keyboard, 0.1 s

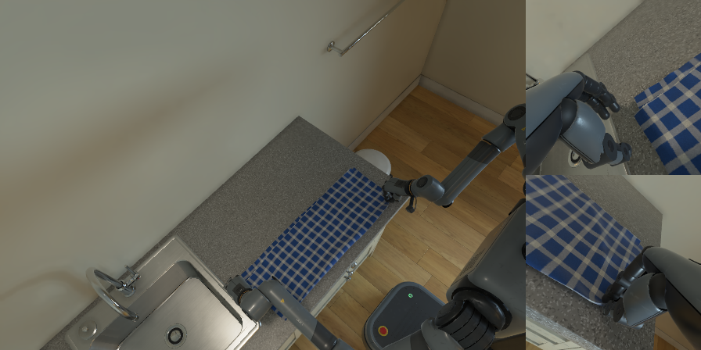R 361 1346 651, 0 100 -1, -72 1 70, 0, tips 16 38 123, 24 49 124, 6 51 124, -13 47 121. L -203 1297 294, 0 100 1, 72 1 -69, 46, tips 17 -15 123, 26 -78 125, 6 -78 125, -15 -78 121. Camera 2276, -9 86 50, 99 11 0

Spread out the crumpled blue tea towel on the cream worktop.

L> d3 f5 w2 k2 x1
